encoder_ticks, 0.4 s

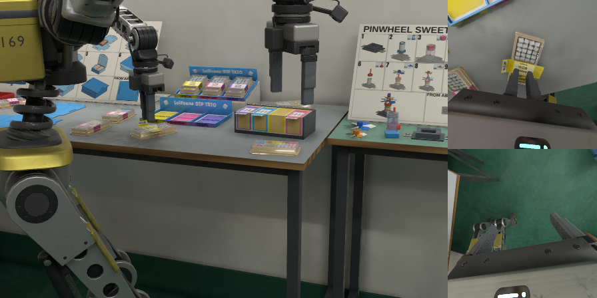R joints -15 118 9 106 114 -77 19, 378 -411 223, 0 0 -100, 0 -100 0, 110. L joints 88 64 -114 140 -110 75 -85, 266 213 55, 0 0 -100, 27 -96 0, 16. Torso joints 404. Base. Camera -109 -1360 435, 34 90 -29, 93 -36 -2
1880,3387,2156,3251,3350,1174,2261,110,3053,2774,754,3645,792,2899,1081,16,404,0,0,2048

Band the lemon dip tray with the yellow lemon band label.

1880,3387,2156,3251,3350,1174,2262,110,3020,2766,739,3622,752,2875,1080,16,404,0,0,2048
